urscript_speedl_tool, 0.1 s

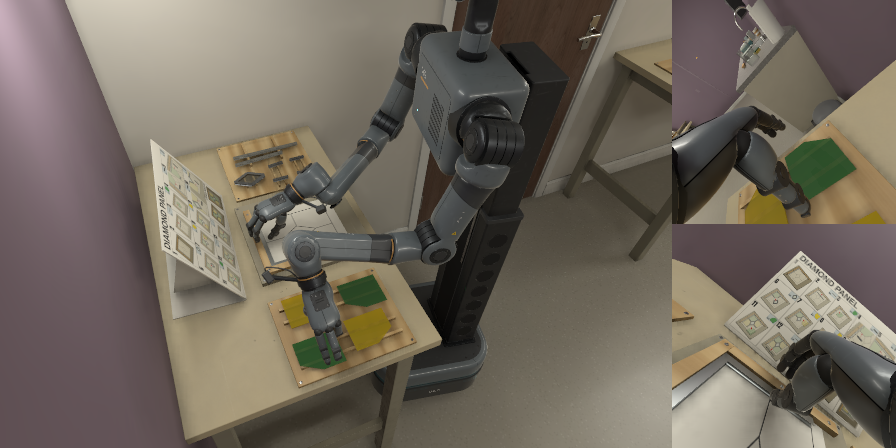R -205 1017 902, -34 93 -17, -83 -38 -41, 26, tips 17 25 123, 25 68 124, 6 68 125, -13 40 67. L -30 980 560, 11 99 2, -38 3 93, 96, tips 17 13 122, 29 -106 123, 6 -107 125, -13 -40 67. Base. Camera 1061, 0 73 68, 100 0 0

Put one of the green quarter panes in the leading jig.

speedl(in_tool([-0.001, 0.012, -0.064, 0.00, 0.00, 0.00]), a=5) # right
rq_move(186) # right
set_thumb([0.000, 0.000, 0.000]) # right
set_index([0.000, 0.000, 0.000]) # right
set_middle([0.000, 0.000, 0.000]) # right
set_ring([0.000, 0.000, 0.000]) # right
speedl(in_tool([0.000, 0.000, 0.000, 0.00, 0.00, 0.00]), a=5) # left
rq_move(0) # left
set_thumb([0.000, 0.000, 0.000]) # left
set_index([0.000, 0.000, 0.000]) # left
set_middle([0.000, 0.000, 0.000]) # left
set_ring([0.000, 0.000, 0.000]) # left
set_base([0.000, 0.000, 0.00])
